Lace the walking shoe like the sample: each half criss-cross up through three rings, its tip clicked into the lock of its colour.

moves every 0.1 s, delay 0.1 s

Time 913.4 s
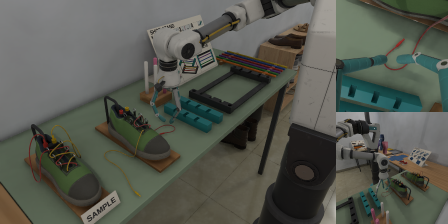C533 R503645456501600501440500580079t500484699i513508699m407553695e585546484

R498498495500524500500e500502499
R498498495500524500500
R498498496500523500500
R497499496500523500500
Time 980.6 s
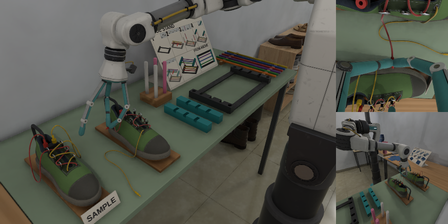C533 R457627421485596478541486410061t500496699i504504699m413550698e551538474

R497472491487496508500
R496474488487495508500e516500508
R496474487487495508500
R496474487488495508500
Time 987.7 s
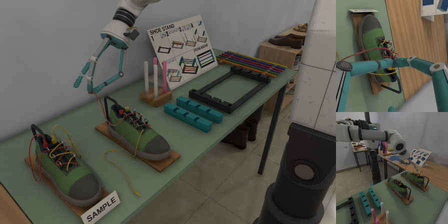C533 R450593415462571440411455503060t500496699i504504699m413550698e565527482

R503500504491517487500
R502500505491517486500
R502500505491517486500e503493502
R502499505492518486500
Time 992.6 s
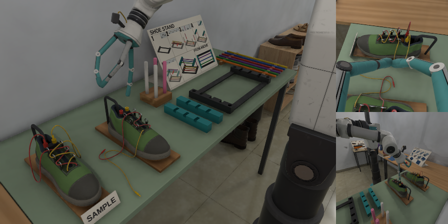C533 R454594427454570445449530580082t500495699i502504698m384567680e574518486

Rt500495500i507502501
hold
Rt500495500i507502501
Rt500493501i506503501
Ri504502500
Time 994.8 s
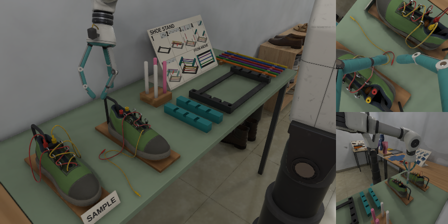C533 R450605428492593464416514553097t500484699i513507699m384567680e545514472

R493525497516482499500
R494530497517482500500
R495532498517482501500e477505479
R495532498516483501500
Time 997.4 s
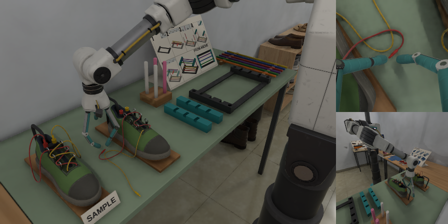C533 R446653430500600500401500517097t500484699i513507699m384567680e525535451

R500506499
R500506499
R501506499
R500505499
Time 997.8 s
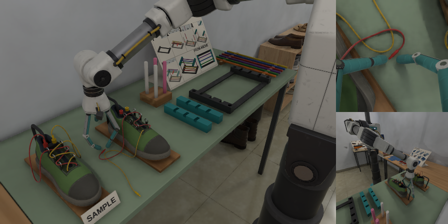C533 R446655430500600500401500517097t500484699i513507699m384567680e524537450

R500504499
hold
R500501498
hold
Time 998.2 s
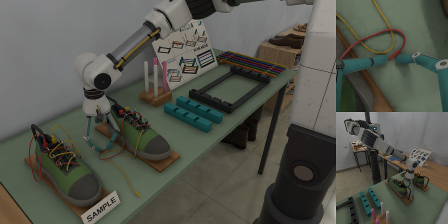C533 R446657430500600500401500517097t500484699i513507699m384567680e524538450

R500500498
hold
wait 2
R500499498
R499499497501499500500
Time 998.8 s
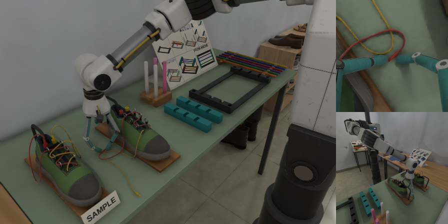C533 R446657430500600500401500517097t500484699i513507699m384567680e524538449

R498499496501497500500
R497499495501496500500
R497499496500495500500
R496499497500493500500e496500493
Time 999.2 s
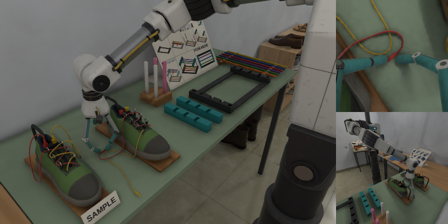C533 R446657429500600501401500514097t500484699i513507699m384567680e524539448

R495499499500492500500
R495499499500491500500
R495499498500491500500
R495499498500491500500
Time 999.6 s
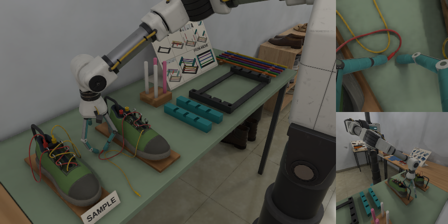C533 R444657429500600501400500506097t500484699i513507699m384567680e522539446

R495499497501491500500
R495499497501491500500
R495499497500490500500t500501500
R496499497500491500500
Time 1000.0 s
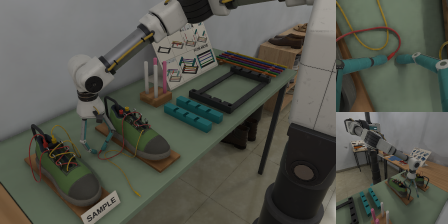C533 R442657428500600501400500493097t500484699i513507699m384567680e521540444

R497499497500492500500t500501501
R498499497500494501500t500501501
hold
R499499498
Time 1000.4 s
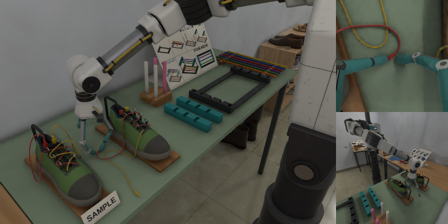C533 R441657428500600501401500485096t500485700i513507699m384567680e521540443

Rt500500499
Rt500498498
Rt500497498
Rt500499500
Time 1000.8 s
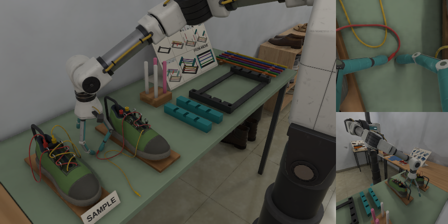C533 R440657428499600500401499484096t500485699i513507699m384567680e521541443

hold
hold
R501499499501502500500t500501500
R502499499501505500500
R502499499500508500500
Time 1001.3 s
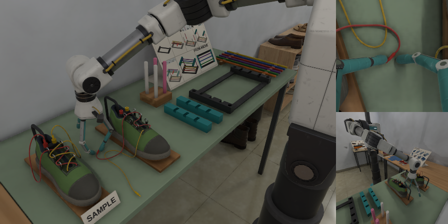C533 R440657428499600501401499485097t500484699i513507699m384567680e521540443

R502498498500510500500
R502498497500511500500
R502498497500512499500e498498497
R503499497500513500500
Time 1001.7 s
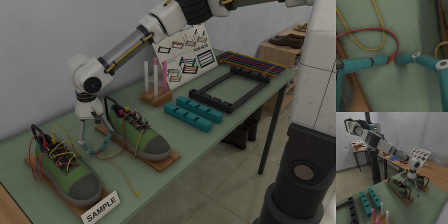C533 R441657427500600501400500496097t500484699i513507699m384567680e521540444

R503499497500513500500
R503499497500512500500
R502498497500512500500
R502499497500510500500
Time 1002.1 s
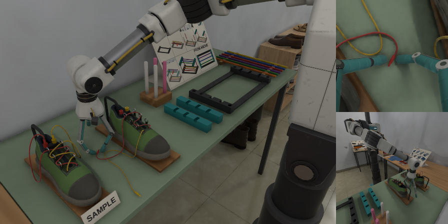C533 R442657427500600501401500511097t500484699i513507699m384567680e521539444

R502499497500508500500
hold
hold
hold
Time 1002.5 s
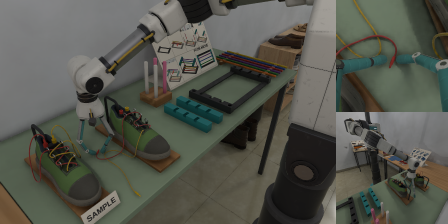C533 R442657426500600501402500520097t500484699i513507699m384567680e521539444

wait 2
R500498498
hold
R500499498
hold
R500500499
R500500499
hold
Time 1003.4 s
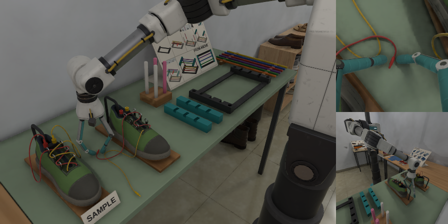C533 R442657426500600501402500520097t500484699i513507699m384567680e521540444

hold
hold
Ri501501501
hold
Ri502501501
hold
Ri503502501
hold
hold
Ri503502501
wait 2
Ri502501501
Ri502500500
Ri501500500
hold
Ri500499500
Ri499499501
hold
Rt500503501i501500501
R501499499t500505501i493496499
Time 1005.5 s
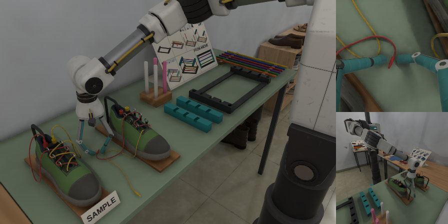C533 R442657426500600500402500520097t500484699i513508700m384567680e521540444

Rt500505500i492496498
Rt500507499
Rt500508498
Rt500507499
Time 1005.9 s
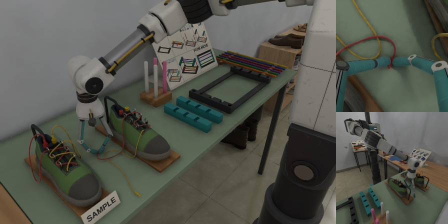C533 R442657426500600501402500520086t500492699i506504698m384567680e521540444

Rt500507499i498498500
Rt500507499i497497499
Ri496497499
Rt500503499i495496499
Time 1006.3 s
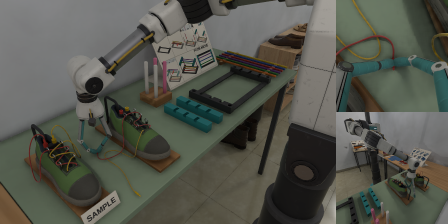C533 R442657426500600501402500520083t500498699i506505699m384567680e521540444

Rt500500498i495496498
Rt500497499
hold
Rt500500501
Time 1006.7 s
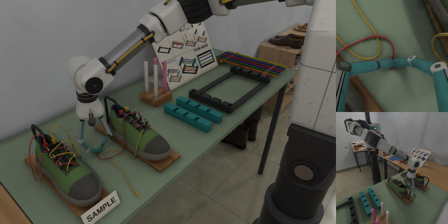C533 R442657426500600501402500520083t500496698i504505699m384567680e521540444

Ri496497499
Rt500502501i495497498
R500497499t500503501i494496498
R500495499t500503500
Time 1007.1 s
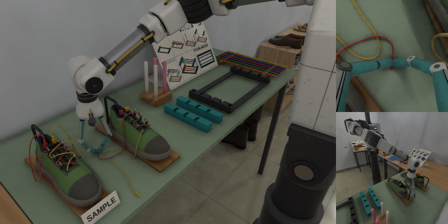C533 R442657426500600501402500520083t500496699i504504699m384567680e521540444

R500492499t500503499
R501490499t500503498
R501489498
R502489498
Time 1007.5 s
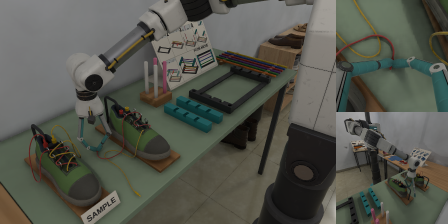C533 R442655426500600501402500520082t500496700i502505699m384567680e521538445

R501491498
R501493499
hold
hold
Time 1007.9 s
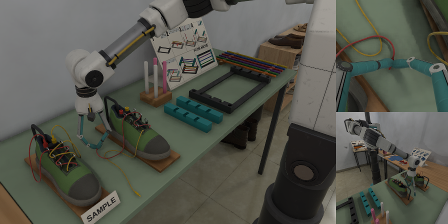C533 R442652426500600501402500520082t500496699i502505699m384567680e522536446

hold
R501499499500497500500
R501500500500494500500
R501501500500489500500
R501502501500486501500
